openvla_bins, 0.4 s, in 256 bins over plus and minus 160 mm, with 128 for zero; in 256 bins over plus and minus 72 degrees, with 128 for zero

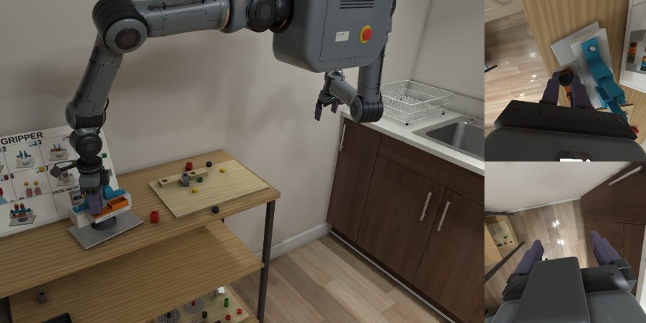R 397 -228 1775, -1 70 72, 83 -40 39, 94. L -430 132 1102, -4 89 46, -18 -46 87, 25. Base. Camera 775, 4 -88 -47

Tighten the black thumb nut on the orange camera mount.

128 128 128 128 128 128 255 128 128 127 124 202 167 47 128 128 128
